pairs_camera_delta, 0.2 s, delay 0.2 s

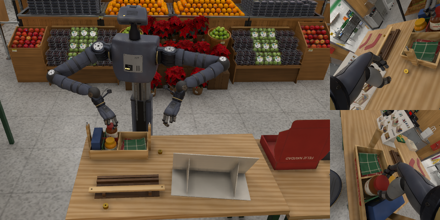R -331 93 1765, -2 83 56, 78 37 -50, 45, tips 15 15 124, 24 76 126, 6 74 126, -10 43 56, -22 42 51. L 22 73 1693, -2 83 56, 55 -46 70, 26, tips 15 -26 125, 24 -67 126, 6 -67 126, -10 -40 66, -21 -39 60. Base. Camera 1231, 2 -83 -56

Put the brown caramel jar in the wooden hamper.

R: position x=-1 y=+34 z=+25 rotation rx=-0.4 ry=+0.2 rz=-0.3 grip=-15 thumb thumb_x=+2 thumb_y=+22 thumb_z=-4 index index_x=-2 index_y=-12 index_z=-3 middle middle_x=+0 middle_y=-10 middle_z=-3 ring ring_x=+0 ring_y=+0 ring_z=+0 little little_x=+1 little_y=-1 little_z=+0 | L: position x=+0 y=+0 z=+0 grip=-1 thumb thumb_x=+0 thumb_y=+0 thumb_z=+0 middle middle_x=+0 middle_y=+0 middle_z=+0 ring ring_x=+0 ring_y=+0 ring_z=+0 little little_x=+0 little_y=+0 little_z=+0 | base forward=+0 left=+0 turn_left=+0.0
